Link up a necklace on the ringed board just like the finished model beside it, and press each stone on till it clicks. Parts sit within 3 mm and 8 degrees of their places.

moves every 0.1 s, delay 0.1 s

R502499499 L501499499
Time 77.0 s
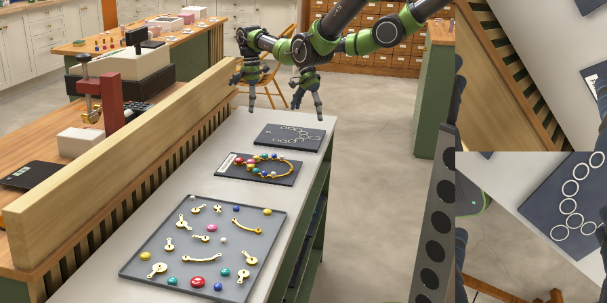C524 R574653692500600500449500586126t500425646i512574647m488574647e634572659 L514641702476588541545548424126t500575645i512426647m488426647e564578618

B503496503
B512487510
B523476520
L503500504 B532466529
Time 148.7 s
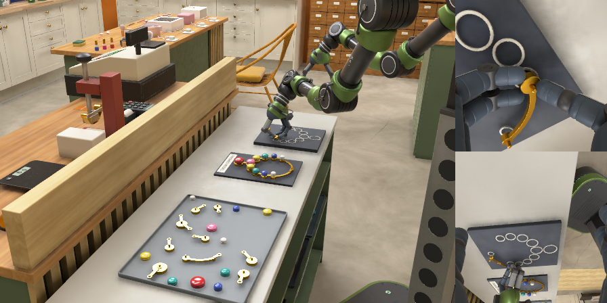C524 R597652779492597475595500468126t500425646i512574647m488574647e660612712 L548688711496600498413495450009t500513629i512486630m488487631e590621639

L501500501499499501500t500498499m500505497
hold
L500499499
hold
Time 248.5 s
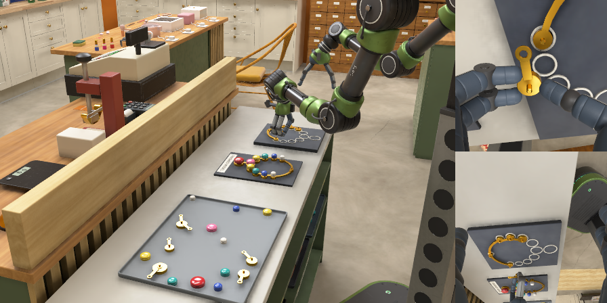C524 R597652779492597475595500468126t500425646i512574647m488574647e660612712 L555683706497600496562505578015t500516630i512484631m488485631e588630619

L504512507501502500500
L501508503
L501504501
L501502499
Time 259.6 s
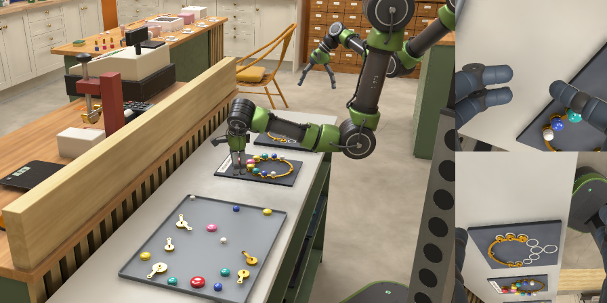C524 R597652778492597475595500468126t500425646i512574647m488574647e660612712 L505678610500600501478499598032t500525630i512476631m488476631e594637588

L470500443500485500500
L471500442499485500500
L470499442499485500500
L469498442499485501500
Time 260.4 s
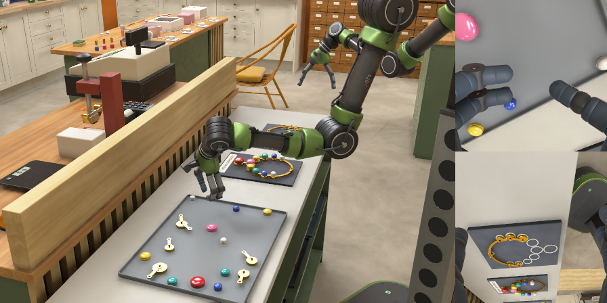C524 R597652778492597475595500468126t500425646i512574647m488574647e660612712 L484678570501600501445500584032t500525630i512476631m488476631e576633578

L472499443500485501500
L471498443499485501500
L471498443499485501500
L471498443499485500500
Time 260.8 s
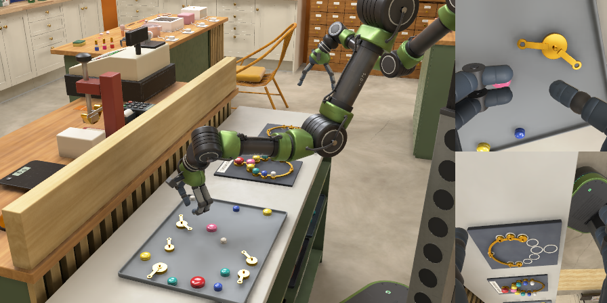C524 R597652778492597475595500468126t500425646i512574647m488574647e660612712 L473678551500600501431500573032t500525630i512476631m488476631e565627570

L473500444499486500500
L474502447499486500500
L480510457499489501500
L485517468500492501500
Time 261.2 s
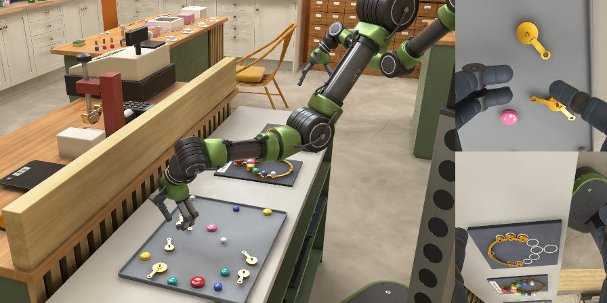C524 R597652778492597475595500468126t500425646i512574647m488574647e660612712 L464680532501600501420500560032t500525630i512476631m488476631e554618560

L493522482500495501500
L498520492
L501515498
L502508500499500501500
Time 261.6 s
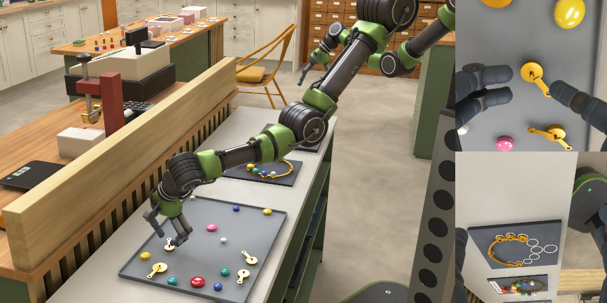C524 R597652778492597475595500468126t500425646i512574647m488574647e660612712 L462687527501600501418500557032t500525630i512476631m488476631e551614557

hold
hold
hold
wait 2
L502498501
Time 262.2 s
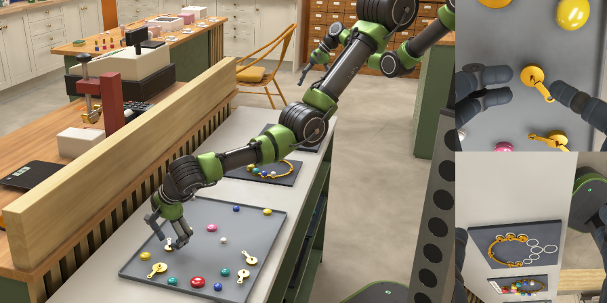C524 R597652778492597475595500468126t500425646i512574647m488574647e660612712 L462688527500600500418500557032t500525630i512476631m488476631e551615557

hold
L502498501
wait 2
L501500501
L500502502500501500500
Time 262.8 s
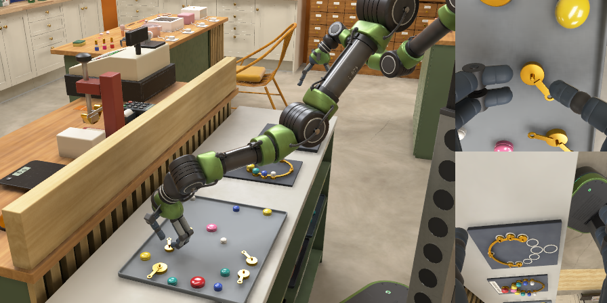C524 R597652778492597475595500468126t500425646i512574647m488574647e660612712 L462688528500600500418500557032t500525630i512476631m488476631e552615558

L500504502500502500500
L500505502
L500505501
L501506501
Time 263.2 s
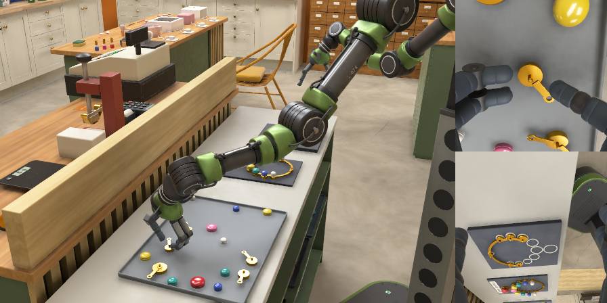C524 R597652778492597475595500468126t500425646i512574647m488574647e660612712 L462690529500600500419500558032t500525630i512476631m488476631e550614557

L502506500
L502506501
L502505500
L501504500
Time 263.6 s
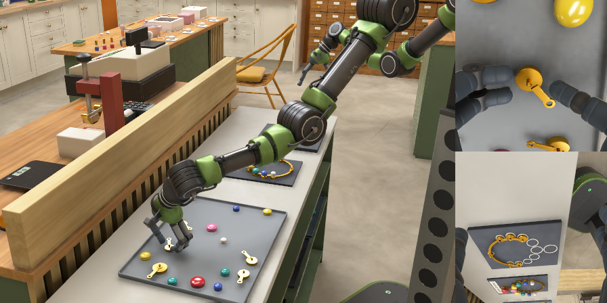C524 R597652778492597475595500468126t500425646i512574647m488574647e660612712 L462692529500600500419500558032t500525630i512476631m488476631e550614557

L501503499
L501502499
L501501499
hold
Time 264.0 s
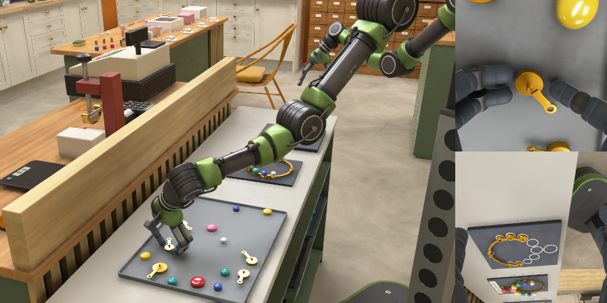C524 R597652778492597475595500468126t500425646i512574647m488574647e660612712 L462693529500600500419500558032t500525630i512476631m488476631e549613557

L501500500
L501501500
Lt500501500
L501502500
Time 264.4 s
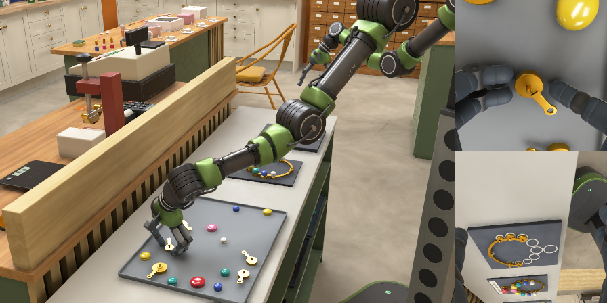C524 R597652778492597475595500468126t500425646i512574647m488574647e660612712 L462694529500600500419500558032t500525629i512476631m488476631e549613557

L501499500
hold
hold
hold
Lt500502501
